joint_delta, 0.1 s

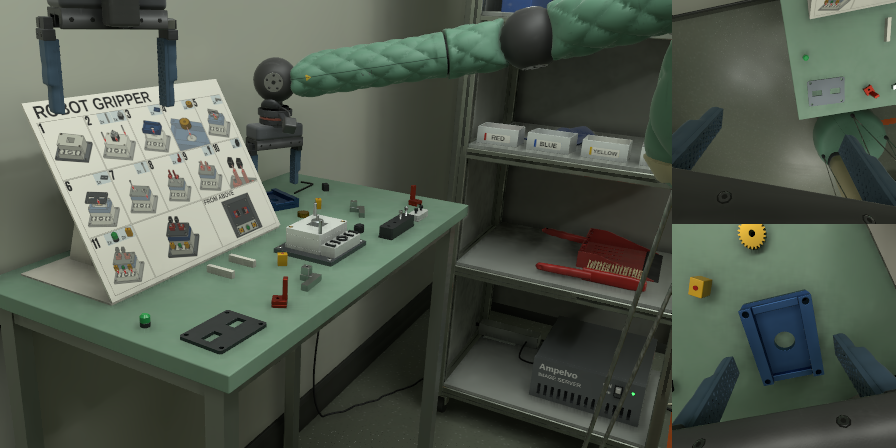R joints 73 1 -89 52 -104 79 -129, 930 147 850, 0 0 -100, 0 100 0, 90. L joints 29 108 -41 123 98 -72 21, 494 636 1108, 0 0 -100, 0 -100 0, 110. Torso joints 777. Base. Camera -243 906 1224, 74 -59 -32, -61 -79 4

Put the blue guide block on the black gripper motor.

R499499500498500499499500 B500500500
